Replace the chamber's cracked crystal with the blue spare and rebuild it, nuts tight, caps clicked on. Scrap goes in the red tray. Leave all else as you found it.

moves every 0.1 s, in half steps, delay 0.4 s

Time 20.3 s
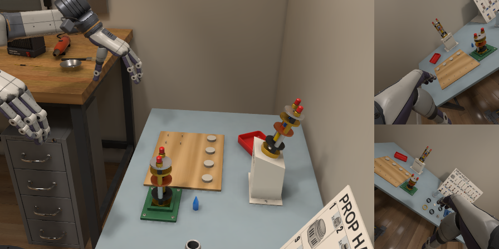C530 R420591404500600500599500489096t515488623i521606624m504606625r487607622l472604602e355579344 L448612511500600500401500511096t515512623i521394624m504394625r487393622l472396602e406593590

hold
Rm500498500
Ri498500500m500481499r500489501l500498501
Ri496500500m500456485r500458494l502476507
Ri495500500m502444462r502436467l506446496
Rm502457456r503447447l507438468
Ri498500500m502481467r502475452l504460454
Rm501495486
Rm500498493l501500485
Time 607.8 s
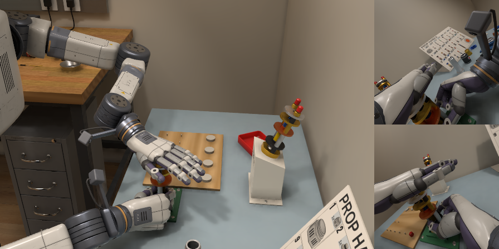C530 R482653437515537592599488489006t522532623i517564625m506544567r490541559l478540554e377647361 L486643427536588469434547558029t555396574i526357596m504347602r482356598l460377585e456611540

Rt494502500i499496500l500500501
Rt494503499i499495499m500501499r499500499l500500499
Rt494502500i499497499m500501498
Rt494500500i499499500
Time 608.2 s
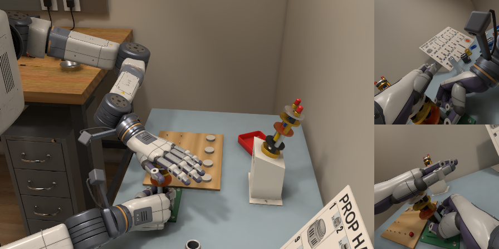C530 R482653437515537592599488489006t522532623i517563625m506544568r490541560l479540555e377647361 L486643427536588469434547558029t555396574i526357596m504347602r482356598l460377585e456611540

Rt493499500i498500500m500499500
Ri498500500m500499502r500500501l500500501 L504508498
Rt494498500m500499503r500500502l500500502 L504510498
Ri498501500m500500503r500500503 L504512498
Ri498500500l501499502 L504514498
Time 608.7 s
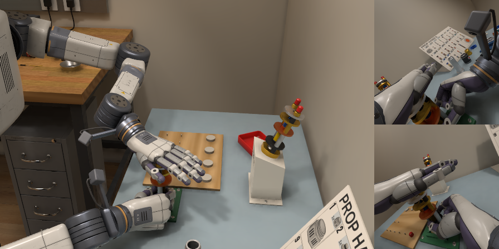C530 R482653437515537592599488489007t522532624i517563625m506544567r490541559l479540554e377647361 L486643427535588469434547558029t555396574i526357596m504347602r482356598l460377585e456611540

Rt494502500i499497499
Rt494506499i499493498m500500498r500500498l501500499 L502516499
Rt495510498i500489497m500500497l501501498
Rr500500497
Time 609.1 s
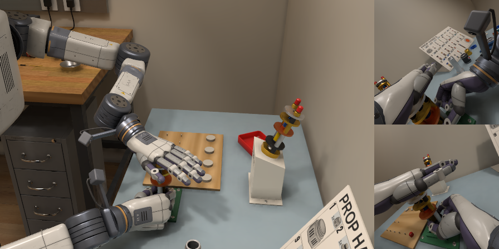C530 R482653437515537592599488489007t522532623i517563625m506543570r490541562l478540556e377647361 L486643427536588469434547558029t555396574i526357596m504347602r482356598l460377585e456611540

Rt494506498i499491498m500500497r500501497l500501498
Rt494503499i499494499m500500497l500500498
Rt494501499i499496499r500501497l500500498
Rt494500500i499498500m500501499r500501499l500500499
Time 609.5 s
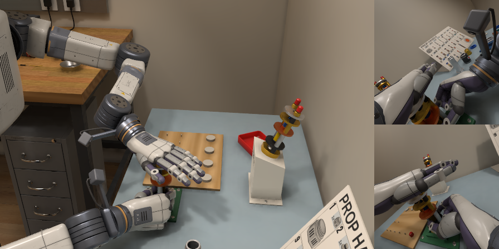C530 R482653437515537592599488489006t522533624i517563625m506544568r490541560l479540555e377647361 L486643427535588469434547559029t555396574i526357596m504347602r482356598l460377585e456612540

Ri498499500m500501501r500500501l500500501
Rt494499500i498500500m500500503r500499502
Rt494498500m500499504r500499503l501499503
Ri498501500m500499504r500499503
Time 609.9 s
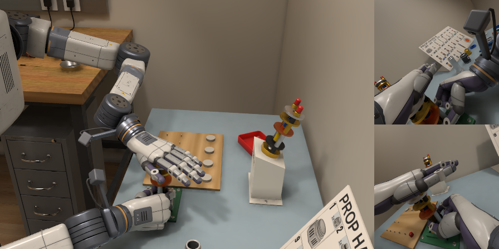C530 R482653437515537592599488489006t522532623i517563625m506544565r490542557l478541553e377647361 L486643427535588469434547559029t555396574i526357596m504347602r482356598l460377585e456611540

Ri498500500m500500503r500499503l501499502 L504516500
Rt494502500i499497499r500500502
Rt494506499i499493498m500501499r500501499l500501499 L503518501
Rt495509498i500490497m500500497r500500497l500501498
